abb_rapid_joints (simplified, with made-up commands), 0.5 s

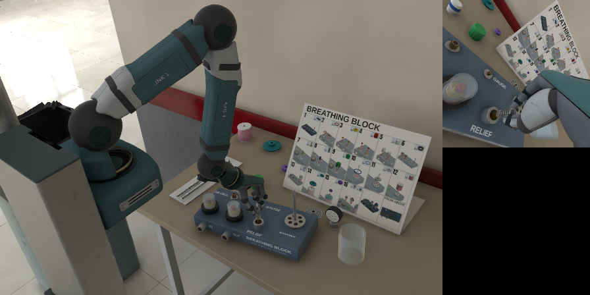R joints 24 58 137 -54 -23, 396 -152 125, -3 -24 -97, 99 -11 0, 5, tips 16 32 125, 16 58 125, 7 45 65. Torso joints 871. Base. Camera -354 -816 996, 58 61 -54, 66 -74 -12
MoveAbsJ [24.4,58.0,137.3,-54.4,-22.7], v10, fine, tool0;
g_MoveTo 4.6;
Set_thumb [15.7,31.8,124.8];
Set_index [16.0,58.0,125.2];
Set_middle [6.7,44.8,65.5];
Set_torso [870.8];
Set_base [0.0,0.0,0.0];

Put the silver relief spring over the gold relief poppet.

MoveAbsJ [24.4,60.7,135.6,-55.5,-22.7], v30, fine, tool0;
g_MoveTo 0.0;
Set_thumb [16.4,38.5,123.2];
Set_index [16.7,52.7,123.8];
Set_middle [6.6,44.8,65.3];
